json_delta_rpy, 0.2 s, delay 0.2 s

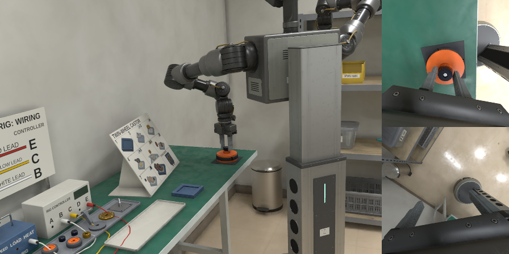R 424 -448 443, 0 0 -100, -99 -16 0, 110. L 315 209 68, 0 0 -100, -91 -41 0, 38. Base. Camera -1406 919 631, 93 -29 -23, -31 -95 -8

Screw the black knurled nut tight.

{"left": {"grip": 0.00}}
